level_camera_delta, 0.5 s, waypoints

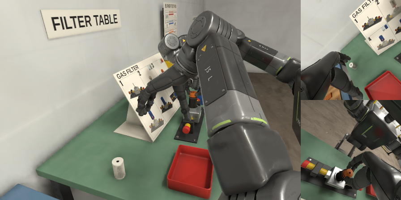R 165 311 730, 0 100 -1, 89 0 -46, 20, tips 16 28 124, 24 63 126, 6 63 125, -9 40 61, -21 39 55. L 28 239 435, 0 100 0, 89 0 -46, 96, tips 15 12 123, 21 -106 124, 4 -106 125, -13 -107 122, -28 -104 102. Base. Camera 459, -2 42 91, 100 5 0

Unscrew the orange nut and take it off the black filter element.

R501498500501381501486t500516495i499490497m500494498r499500497l500501498 L500500500501500500500 B500500500
